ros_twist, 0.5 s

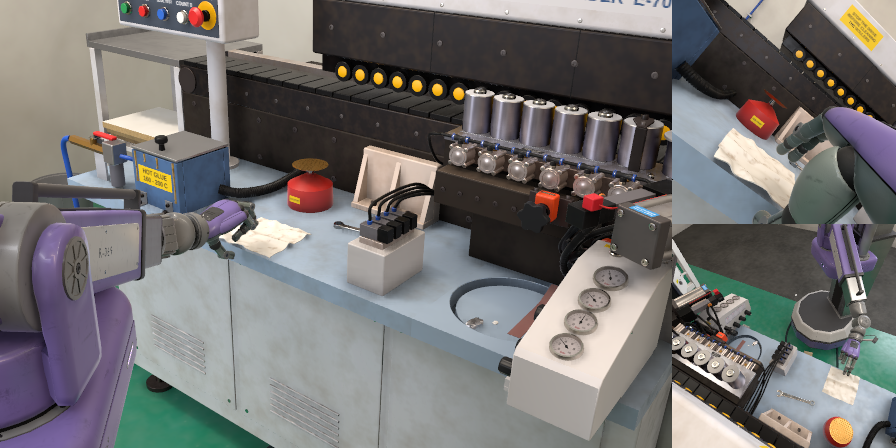R 264 696 63, 44 47 -77, 53 56 64, 60, tips 15 9 122, 23 83 123, 6 85 123, -9 31 79, -18 33 70. Camera 297 -590 669, 11 90 -41, 99 -11 2

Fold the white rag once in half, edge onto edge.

twist: {linear: {x: -0.005, y: -0.009, z: -0.040}, angular: {x: 0.07, y: -0.05, z: 0.00}}
gripper: {position: 0.044}
thumb: {thumb_x: 0.000, thumb_y: 0.013, thumb_z: 0.000}
index: {index_x: 0.000, index_y: -0.011, index_z: 0.000}
middle: {middle_x: 0.000, middle_y: -0.014, middle_z: 0.000}
ring: {ring_x: 0.000, ring_y: 0.000, ring_z: 0.000}
little: {little_x: 0.000, little_y: 0.000, little_z: 0.000}
